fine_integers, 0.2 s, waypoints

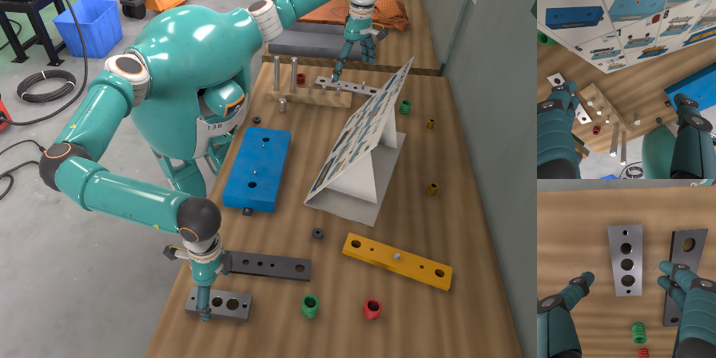R 567 -372 71, -1 -1 -100, -60 80 0, 87, tips 0 -53 145, 12 51 147, -12 51 147. L 372 297 238, 1 1 -100, 0 -100 -1, 126, tips 0 75 145, 12 -74 147, -12 -74 147. Base. Camera 929 -547 784, -52 48 -71, 69 73 -1
56670,-37156,7061,9986,-29661,24,8718,0,-5320,14532,1151,5107,14677,-1151,5107,14677,37216,29710,23845,-31365,-18,-99,12610,0,7513,14545,1151,-7406,14654,-1152,-7406,14654,0,0,0

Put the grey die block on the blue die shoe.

56668,-37135,7112,9969,-29689,39,8107,0,-4524,14531,1151,4712,14676,-1152,4712,14676,37210,29708,23838,-31365,-20,-95,12610,0,7513,14545,1151,-7406,14654,-1151,-7406,14654,-20,-12,2
